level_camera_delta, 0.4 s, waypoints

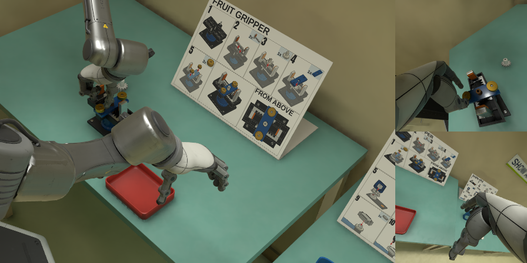R 55 876 723, 0 100 0, 89 0 46, 104, tips 9 -10 133, 25 112 135, 7 113 135, -11 113 131. L -171 1013 1115, 0 100 0, 84 0 -55, 17, tips 15 -27 134, 17 -73 136, 7 -47 81, -10 -44 71. Base. Camera 1132, 6 70 71, 100 -9 0

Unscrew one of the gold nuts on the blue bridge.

R500500500500500500500t500500500 L501521500500500500501t500500500i499500500m500500500r500500501 B500500500
